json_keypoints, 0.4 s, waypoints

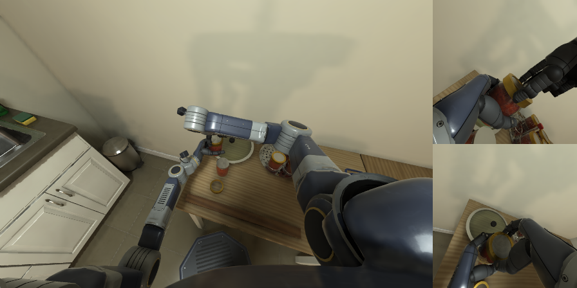R 513 -112 245, 1 0 -100, 63 -78 0, 63, tips 15 8 124, 23 86 125, 6 85 125, -10 43 56, -22 42 51. L 517 -132 186, 0 -100 -7, -100 0 1, 54, tips 14 -5 125, 21 -75 125, 4 -74 125, -13 -78 122, -28 -85 109. Base. Camera 108 -19 742, 60 -14 -79, -23 -97 0
{"right": {"points": [511.9, -112.5, 364.7, 486.8, -80.0, 244.6, 538.8, -144.1, 244.7], "thumb": [14.6, 8.3, 124.4], "index": [23.4, 86.5, 125.3], "middle": [6.4, 85.3, 125.2], "ring": [-9.8, 43.0, 56.1], "little": [-22.2, 42.1, 50.9]}, "left": {"points": [517.4, -12.5, 193.9, 479.9, -132.2, 186.2, 554.2, -132.3, 185.5], "thumb": [13.7, -5.0, 125.2], "index": [20.8, -74.7, 124.7], "middle": [3.8, -73.8, 124.9], "ring": [-12.6, -77.8, 121.8], "little": [-27.5, -85.0, 109.2]}, "base": [0.0, 0.0, 0.000]}

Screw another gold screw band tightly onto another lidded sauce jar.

{"right": {"points": [512.8, -112.1, 366.4, 514.1, -78.2, 246.4, 511.6, -145.9, 246.4], "thumb": [18.2, 43.6, 117.4], "index": [22.0, 67.7, 123.6], "middle": [6.5, 69.4, 122.1], "ring": [-10.0, 42.4, 55.9], "little": [-21.7, 41.7, 50.9]}, "left": {"points": [516.8, -11.7, 195.4, 486.8, -131.5, 187.7, 546.8, -131.5, 187.3], "thumb": [13.6, -10.4, 125.6], "index": [20.9, -67.7, 123.7], "middle": [4.0, -70.6, 124.0], "ring": [-12.6, -74.9, 120.8], "little": [-27.5, -84.6, 109.2]}}
